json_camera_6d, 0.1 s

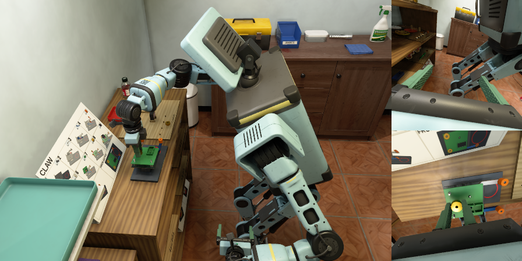R -233 86 1263, 6 76 64, 5 -65 76, 24. L 157 392 1227, 12 -40 91, 99 3 -12, 110. Base. Camera 1839, -4 -77 -63
{"right": {"position": [-0.233, 0.086, 1.263], "rotation": [-0.997, 0.015, 0.074, 0.047, -0.646, 0.762], "gripper": 0.024}, "left": {"position": [0.157, 0.392, 1.227], "rotation": [-0.024, -0.915, -0.402, 0.993, 0.026, -0.119], "gripper": 0.110}, "base": [0.000, 0.000, 0.000]}

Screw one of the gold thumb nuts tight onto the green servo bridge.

{"right": {"position": [-0.233, 0.099, 1.257], "rotation": [-0.997, 0.015, 0.075, 0.047, -0.646, 0.762], "gripper": 0.014}, "left": {"position": [0.158, 0.391, 1.227], "rotation": [-0.024, -0.916, -0.401, 0.993, 0.026, -0.119], "gripper": 0.110}, "base": [0.000, 0.000, 0.000]}
